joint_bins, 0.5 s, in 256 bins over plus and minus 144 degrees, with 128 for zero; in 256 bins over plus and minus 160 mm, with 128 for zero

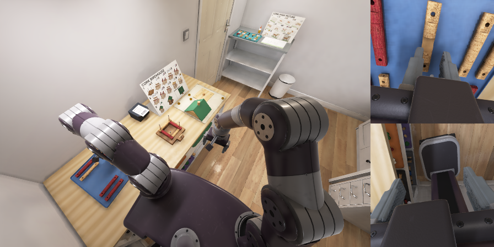R joints -37 24 17 109 0 31 37, 348 34 251, 0 0 -100, 0 -100 0, 94. L joints 84 48 37 75 2 20 -89, 105 589 64, 1 -1 -100, -6 -100 1, 28. Torso joints 874. Base. Head 26 55. Camera 5 36 889, 52 25 -82, 44 -90 0

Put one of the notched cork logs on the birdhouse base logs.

128 128 128 128 128 128 128 255 129 130 128 126 128 128 128 77 128 128 128 128 128 128
